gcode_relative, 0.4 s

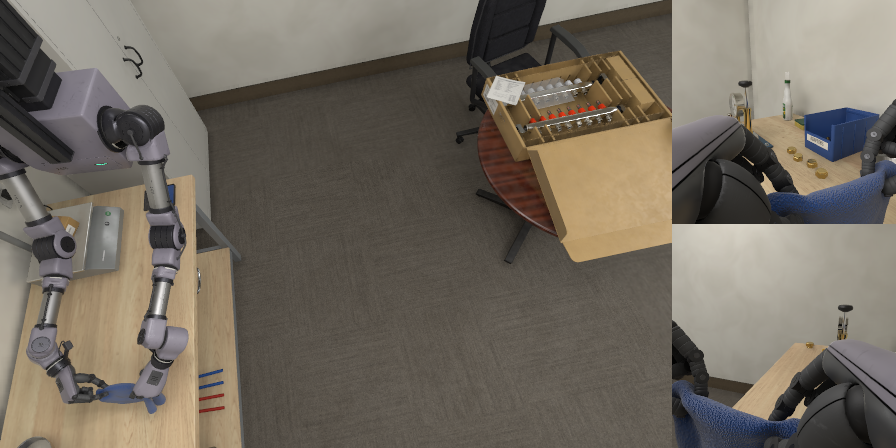R 682 -53 181, 14 65 -75, 95 12 28, 0, tips 16 36 123, 21 57 125, 5 45 63, -12 43 56, -28 40 51. L 684 59 182, 14 -65 -75, -95 13 -29, 1, tips 16 -35 123, 21 -57 124, 5 -45 63, -12 -43 56, -28 -40 51. Base. Camera 776 785 1386, -45 -5 -89, 7 99 -9

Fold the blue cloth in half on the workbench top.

T2 G91 G1 X0.0 Y0.0 Z0.0 A0.0 B0.0 C0.0 S0.0
